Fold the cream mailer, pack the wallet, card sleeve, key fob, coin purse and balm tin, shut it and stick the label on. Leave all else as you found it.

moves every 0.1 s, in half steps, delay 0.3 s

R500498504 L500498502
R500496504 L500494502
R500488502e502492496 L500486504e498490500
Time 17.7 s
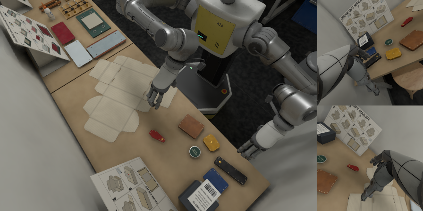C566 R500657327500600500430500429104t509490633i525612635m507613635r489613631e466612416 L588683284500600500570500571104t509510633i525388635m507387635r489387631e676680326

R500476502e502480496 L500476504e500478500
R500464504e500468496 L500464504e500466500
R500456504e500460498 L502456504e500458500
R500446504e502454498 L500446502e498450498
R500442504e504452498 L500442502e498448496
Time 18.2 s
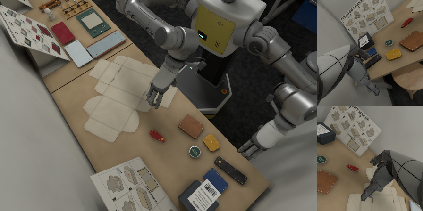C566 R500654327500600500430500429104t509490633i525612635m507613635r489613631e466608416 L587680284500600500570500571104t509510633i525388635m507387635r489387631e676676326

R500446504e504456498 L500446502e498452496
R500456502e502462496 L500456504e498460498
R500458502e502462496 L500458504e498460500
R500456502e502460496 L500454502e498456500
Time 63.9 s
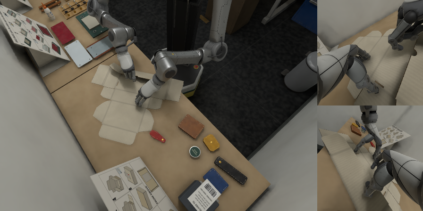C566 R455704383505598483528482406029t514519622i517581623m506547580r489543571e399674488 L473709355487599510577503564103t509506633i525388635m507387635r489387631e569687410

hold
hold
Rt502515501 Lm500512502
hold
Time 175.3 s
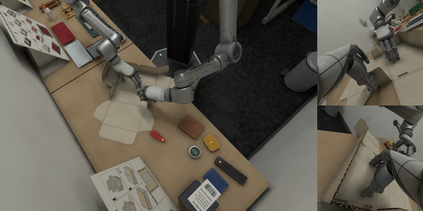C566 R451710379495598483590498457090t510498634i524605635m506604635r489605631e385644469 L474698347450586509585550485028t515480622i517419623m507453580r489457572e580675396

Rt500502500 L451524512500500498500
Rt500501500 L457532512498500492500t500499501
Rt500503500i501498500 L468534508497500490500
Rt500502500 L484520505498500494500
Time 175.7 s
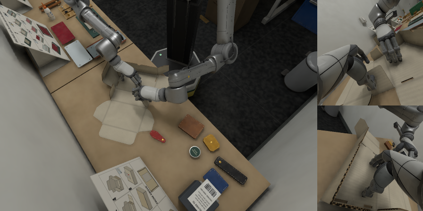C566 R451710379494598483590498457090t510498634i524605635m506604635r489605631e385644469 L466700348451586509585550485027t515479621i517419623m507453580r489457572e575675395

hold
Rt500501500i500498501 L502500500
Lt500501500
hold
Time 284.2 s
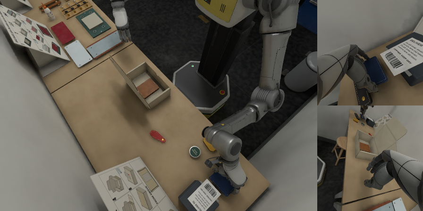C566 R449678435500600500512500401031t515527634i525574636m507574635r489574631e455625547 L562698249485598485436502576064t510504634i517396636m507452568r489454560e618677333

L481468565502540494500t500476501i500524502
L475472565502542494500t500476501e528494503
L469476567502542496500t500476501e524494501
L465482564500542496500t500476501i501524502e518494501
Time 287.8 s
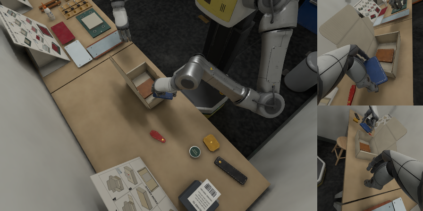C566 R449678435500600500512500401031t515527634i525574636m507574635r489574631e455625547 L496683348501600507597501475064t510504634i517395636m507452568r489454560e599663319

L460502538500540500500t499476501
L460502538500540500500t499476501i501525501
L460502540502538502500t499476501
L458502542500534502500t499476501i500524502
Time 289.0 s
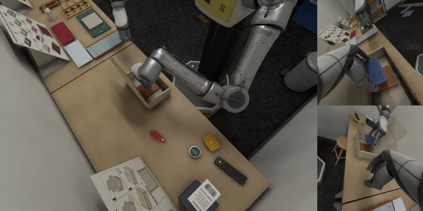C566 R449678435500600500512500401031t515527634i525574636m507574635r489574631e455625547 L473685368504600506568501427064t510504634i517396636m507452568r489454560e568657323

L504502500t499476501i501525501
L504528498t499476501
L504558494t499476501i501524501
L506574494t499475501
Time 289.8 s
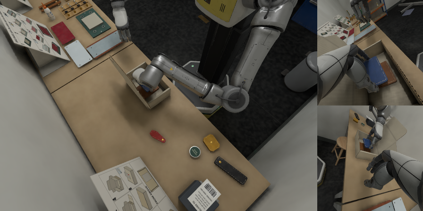C566 R449678435500600500512500401031t515527634i525574636m507574635r489574631e455625547 L474697367504600506568502427064t510504633i517396636m507452568r489454560e570661325

Lt500475501
Lt500475501
Lt500475501
Lt500476501
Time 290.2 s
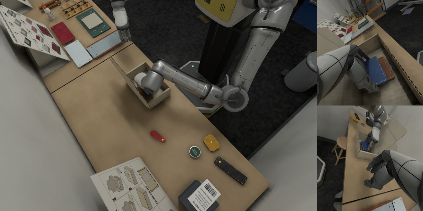C566 R449678435500600500512500401031t515527634i525574636m507574635r489574631e455625547 L474704367504600506568502427064t510504633i517396636m507451568r489454560e572665328

Lt500476501
Lt500475502
L504496498t500475502
Lt500475501
Lt500475501
Lt500475501
Lt500476501
L502500500t500488502i500512502
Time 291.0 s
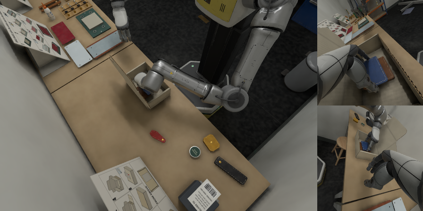C566 R449678435500600500512500401031t515527634i525574636m507574635r489574631e455625547 L474704367504600506568502427064t510504633i517396636m507452568r489454560e572665327

Lt500499500i500500501
Lt500501500i500499500
hold
Lt500501500i500501500
Li500499500
Lt499503500i500495499m500500501
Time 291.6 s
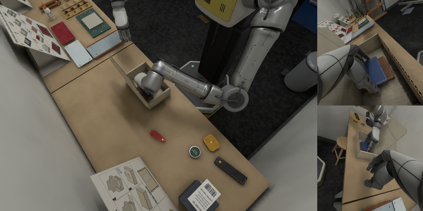C566 R449678435500600500512500401031t515527634i525574636m507574635r489574631e455625547 L474704367504600506568502427068t509507633i517394636m507452568r489454560e572665327

Lt499504500i499494499m500501506r500502505
Lm500502508r500501506
Lm500501508r500501507
Lm500500506r500501506
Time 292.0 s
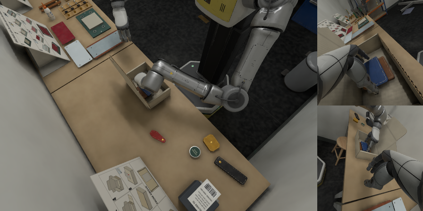C566 R449678435500600500512500401031t515527634i525574636m507574635r489574631e455625547 L474704367504600506568502427073t509510633i517389635m507452570r489454561e572665327

hold
Lt500499500m500500502r500501503
hold
hold
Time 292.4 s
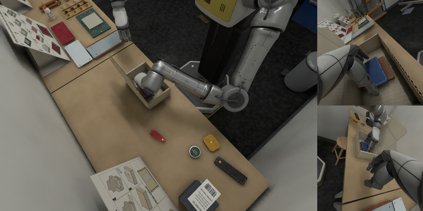C566 R449678435500600500512500401031t515527634i525574636m507574635r489574631e455625547 L474704367504600506568502427073t509511633i517390635m507453579r489456570e572665327

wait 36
L502496500
L502494500
L502494500
L504494500
L504494500
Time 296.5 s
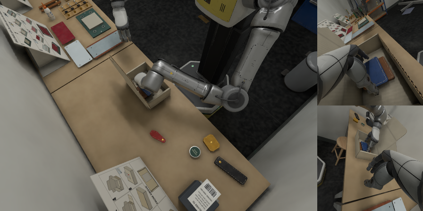C566 R449678435500600500512500401031t515527634i525574636m507574635r489574631e455625547 L474704367504600506568502427072t509510633i517390635m507453580r489457571e572665327

hold
L502496500
hold
hold
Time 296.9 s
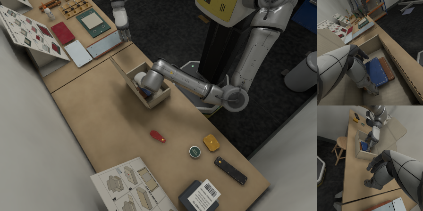C566 R449678435500600500512500401031t515527634i525574636m507574635r489574631e455625547 L474703367504600506568502427072t509510633i517390635m507453580r489457571e572665327

hold
L502482500
L504466500
L502456500
L506454498
L520436493
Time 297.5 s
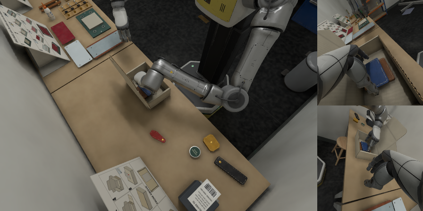C566 R449678435500600500512500401031t515527634i525574636m507574635r489574631e455625547 L474701367504600506568502427072t509510633i517390635m507453580r489457571e571664327

L541422484
L564434465
L581460446
L589484434
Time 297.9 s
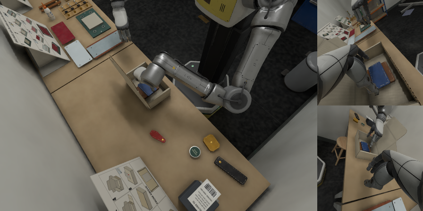C566 R449678435500600500512500401031t515527634i525574636m507574635r489574631e455625547 L476689367504600506568502427072t509510633i517390635m507453580r489457571e571660324

L594496431
L593500433
L589500434502498498500
L577500440500486498500
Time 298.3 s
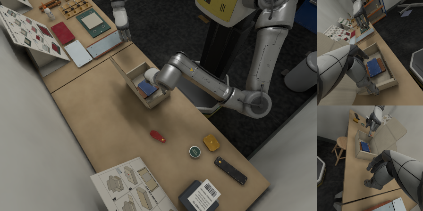C566 R449678435500600500512500401031t515527634i525574636m507574635r489574631e455625547 L494682354503600506569502427072t509510633i517390635m507453580r489457571e590655315

L567502445498472498500e588494498
L559502451498464500500
L555504449498462500500
L551504446498462500500
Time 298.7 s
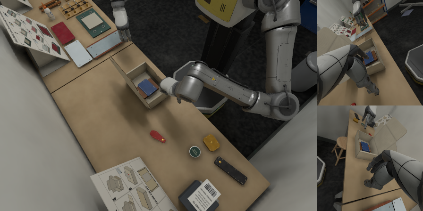C566 R449678435500600500512500401031t515527634i525574636m507574635r489574631e455625547 L510682342503600506575502434072t509510633i517390635m507453580r489457571e610652312

L549506446498462500500
L547506446498462500500
L547506444498462500500
L547506444496462500500
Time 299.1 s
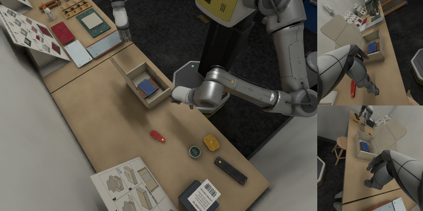C566 R449678435500600500512500401031t515527634i525574636m507574635r489574631e455625547 L521683331501600506590502457072t509510633i517390635m507453580r489457571e627650314

L545506446496462500500
L545506446496460500500e549502522
L545508444498460500500e547506524
L547508444498462500500e543506524
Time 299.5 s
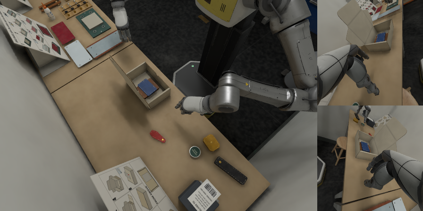C566 R449678435500600500512500401031t515527634i525574636m507574635r489574631e455625547 L530685320500600504599501483072t509510633i517390635m507453580r489457571e641648318

L547508444496462500500
L545508446496462500500
L545508446496462500500
L545510446496462500500
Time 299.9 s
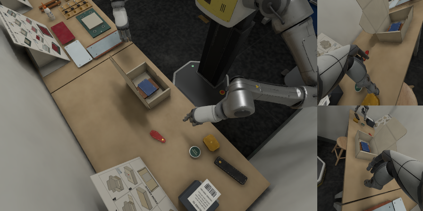C566 R449678435500600500512500401031t515527634i525574636m507574635r489574631e455625547 L538686310499600503600501507072t509510633i517390635m507453580r489457571e648649322

L545512446496462500500
L543522446498464500500
L541532450498468500500
L528542463498480498500
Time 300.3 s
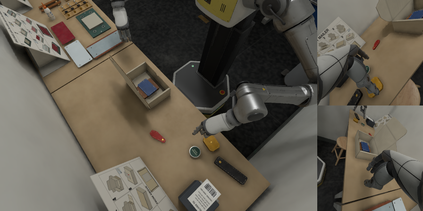C566 R449678435500600500512500401031t515527634i525574636m507574635r489574631e455625547 L548688297498600501593502537072t509510633i517390635m507453580r489457571e657651329

L517546479
L506530492
L502512500498500500500
hold
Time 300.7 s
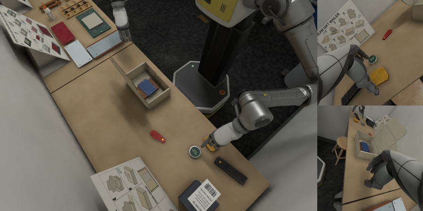C566 R449678435500600500512500401031t515527634i525574636m507574635r489574631e455625547 L554696289498600500586501551072t509510633i517390635m507453580r489457571e659655333

hold
hold
hold
hold
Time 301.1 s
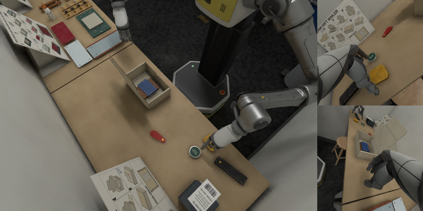C566 R449678435500600500512500401031t515527634i525574636m507574635r489574631e455625547 L554698289499600499586502551072t509510633i517390635m507453580r489457571e659656333

L500498502
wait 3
L502514500t501493501i500503501
L504532500t502490501i500507501
L504540500t502489500i500509500
L504540502t502490500i500510499
L504540502t501495500i500508499
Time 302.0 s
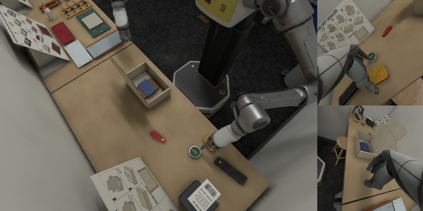C566 R449678435500600500512500401031t515527634i525574636m507574635r489574631e455625547 L554701288499600499586502551063t510503634i517394636m507453580r489457571e658657334

L502538502t501496500i500503500
L500528502t500498500i499502500
L500516502
Li500501500
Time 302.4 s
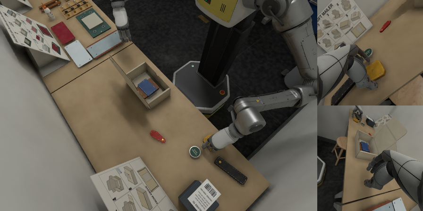C566 R449678435500600500512500401031t515527634i525574636m507574635r489574631e455625547 L555710289499600499586502551049t511494634i517405635m507453580r489457571e658662337

hold
Lt500498501
Lt500497501
Lt501496498i500502498
Lt502493495i500505495
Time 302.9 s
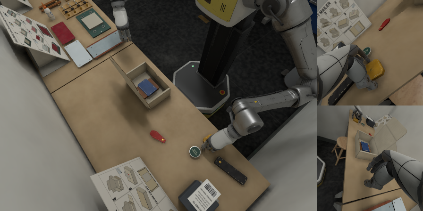C566 R449678435500600500512500401031t515527634i525574636m507574635r489574631e455625546 L554710289499600499586501551049t511494634i516405635m507453580r489457571e657662337

Lt502490492i500509492
L502506500t503488491i500510491
L502502500t502491495i500502498
Lt500495502i501505502m500500499r500500499
L502494502t500491503i502514501m500500497r500500497
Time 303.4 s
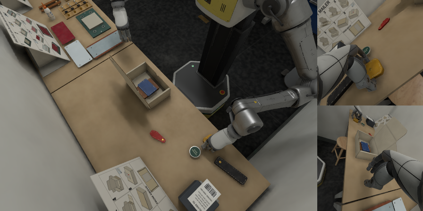C566 R449678435500600500512500401031t515527634i525574636m507574635r489574631e455625546 L555712289499600500586501551035t514485626i516414627m507453580r489457571e657663337

L502486502t500486500i503520497m500500496
L502474502t501484498i502517497r500500497
L502448500t501482495i502516495m500500497r500500497
L502428500t501482496i501516495m500500497r500500497
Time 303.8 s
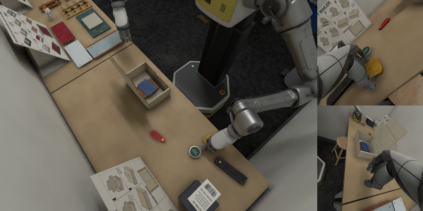C566 R449678435500600500512500401031t515527634i525574636m507574635r489574631e455625547 L555711289499600499586502551034t513484628i517415629m507453578r489457569e657663338

L500444500t501483496m500500497r500499497
Lt501483497m500500497r500499497
Lt501483497m500500497r500499497
Lt501483497m500500497r500499497
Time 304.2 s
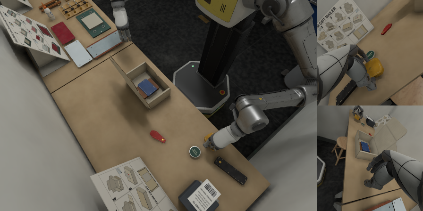C566 R449678435500600500512500401031t515527634i525574636m507574635r489574631e455625547 L555701288498600499586502551033t514484627i517415628m507453573r489457566e659658335

L500492504500502500500t501483497m500499497
L491466512500508500500t501483497r500499498
L481438523500516500500t501483497m500499499r500498499
L466438536500526500500t501483497
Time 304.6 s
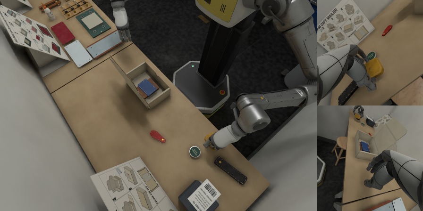C566 R449678435500600500512500401031t515527634i525574636m507574635r489574631e455625547 L555700288499600499586502551034t514484627i516416628m507453570r489455562e659657334

L453456550500534500500t501483497
L445476555500536500500t501483497e461492470
L441484557502536502500t500483497
L441488559502536502500t500483497
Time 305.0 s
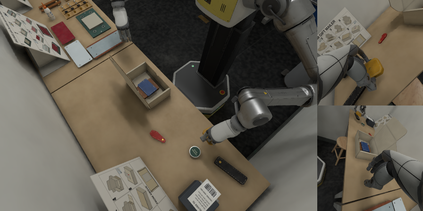C566 R449678435500600500512500401031t515527634i525574636m507574635r489574631e455625547 L548689295499600499593502535034t514484627i516416628m507452568r489453560e657649328

L443488559502538500500t500483497
L443490559500538500500t500483497
L441490557502536502500t500483497
L441492557502536502500t500483497
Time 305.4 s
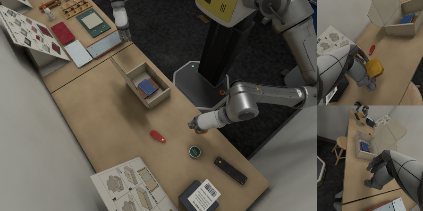C566 R449678435500600500512500401031t515527634i525574636m507574635r489574631e455625547 L537687305498600499599502514034t514484626i516416628m507452568r489453560e650649323

L441492557502536500500t500483497
L441492559500538500500t500483497
L441490559500538502500t500483498
L441490559502536502500t500483498
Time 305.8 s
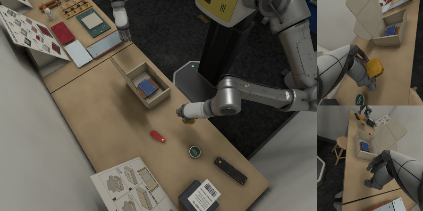C566 R449678435500600500512500401031t515527634i525574636m507574635r489574631e455625547 L524685318499600500599501485034t514484626i516416628m507452568r489453560e635650316

L441490559502536502500t500483497e416514492
L443492559500536500500t500483497
L443494559500536500500t500483497
L443494557500536500500t500483497
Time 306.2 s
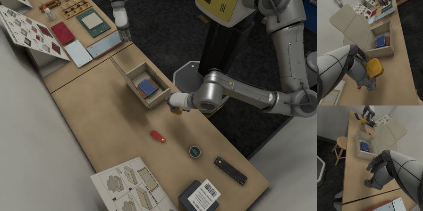C566 R449678435500600500512500401031t515527634i525574636m507574635r489574631e455625547 L513684328499600501593502462034t514484627i516416628m507452568r489453560e623651314

L443496557502536502500t500483497
L445498559502536502500t500483497
L445500561500534500500t500483497
L443502567500526500500t500483497
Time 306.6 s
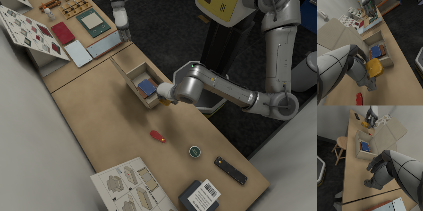C566 R449678435500600500512500401031t515527634i525574636m507574635r489574631e455625547 L499683341499600501578502437034t514484627i516416628m507452568r489453560e601653312

L436504571500514502500t500483497
L434506573t500483497
L434504573t500483497
L447502563t500483497
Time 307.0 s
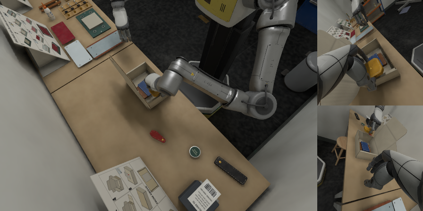C566 R449678435500600500512500401031t515527634i525574636m507574635r489574631e455625547 L486684354499600502565502424034t514484627i516416628m507452568r489453560e583654315

L462502546t500483497
L481500523500500502500t500483497
Lt500483497
Lt500483497
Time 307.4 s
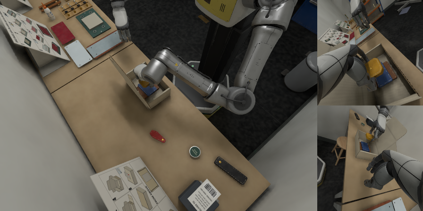C566 R449678435500600500512500401031t515527634i525574636m507574635r489574631e455625547 L474685367499600501564501423034t514484627i516416628m507452568r489453560e570656321

Lt500483497
Lt500483497
Lt500483497
Lt500483497
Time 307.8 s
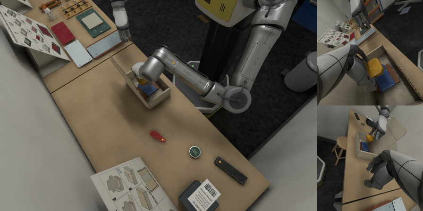C566 R449678435500600500512500401031t515527634i525574636m507574635r489574631e455625547 L473685368499600501564502423034t514484627i516416628m507452568r489453560e569656322

L504498498t500483497
Lt500483497
Lt499483497
Lt499483497
Lt499483497
L504512500t499483497
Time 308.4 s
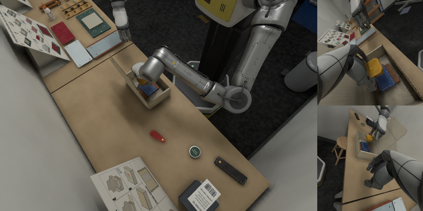C566 R449678435500600500512500401031t515527634i525574636m507574635r489574631e455625547 L473685368499600501564502423034t514484627i516416628m507452568r489453560e569656322

L508536502t499483497
L510556502t499483497
L512562501t499483497
L510552501t499483497
L506536500t499483497
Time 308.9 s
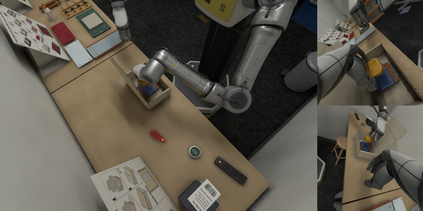C566 R449678435500600500512500401031t515527634i525574636m507574635r489574631e455625547 L474692368499600501564502423034t514484627i516416628m507452568r489453560e571659323

L504522500t499483497
L502518500t499483497
L502514500t499483497
Lt499483497
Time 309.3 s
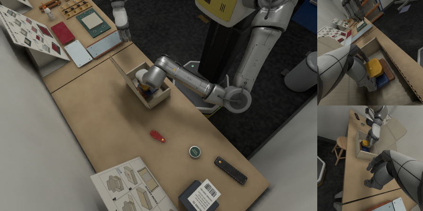C566 R449678435500600500512500401031t515527634i525574636m507574635r489574631e455625547 L475701368499600502564502423034t514484627i516416628m507452568r489453560e573663325

Lt499483497
Lt499483497
Lt499483497
Lt499491499i501508499
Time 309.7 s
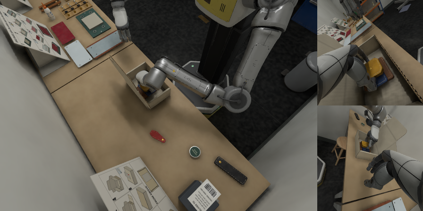C566 R449678435500600500512500401031t515527634i525574636m507574635r489574631e455625547 L475703368499600501564502423034t514484627i516416628m507452568r489453560e573664326

Lt500499500i500501500
Lt500501501i500500501
Li500500501
Lt500501502i500500502
Lt500499501i500499502
Lt499505505i500496506m500500501
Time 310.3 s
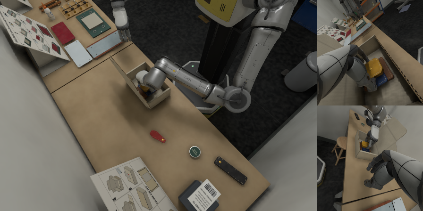C566 R449678435500600500512500401031t515527634i525574636m507574635r489574631e455625547 L475703368499600501564502423037t513486628i516414629m507452568r489453560e573664326

Lt498507506i500492506m500501506r500502505
Lt498509503i500490503r500501505
Lt499505501m500500507r500501506
Lt499504500i500496500m500500506r500501505
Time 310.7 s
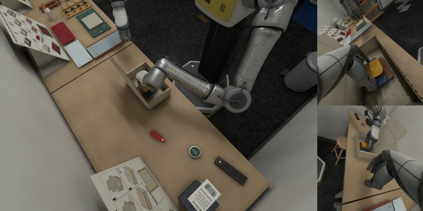C566 R449678435500600500512500401031t515527634i525574636m507574635r489574631e455625547 L475703368499600501564502423045t512491633i516408635m507452570r489454562e573664326

Lm500500505r500502505
hold
Lr500501502
Lm500500501
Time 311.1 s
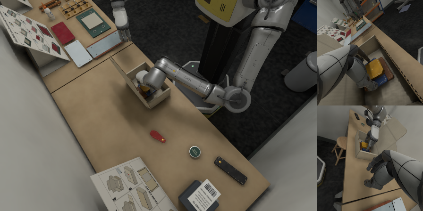C566 R449678435500600500512500401031t515527634i525574636m507574635r489574631e455625547 L475703368499600501564502423054t511497634i516401636m507453579r489456569e573664326

hold
L502496500
L502494500
L502494500
L502494498
L504494498
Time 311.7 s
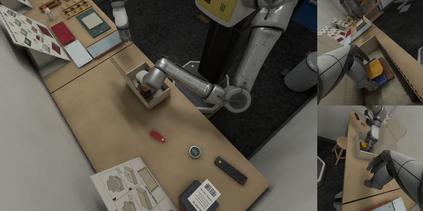C566 R449678435500600500512500401031t515527634i525574636m507574635r489574631e455625547 L475702368499600501564502423055t511498634i516400636m507453580r489457571e573664326

hold
hold
L502498500
hold
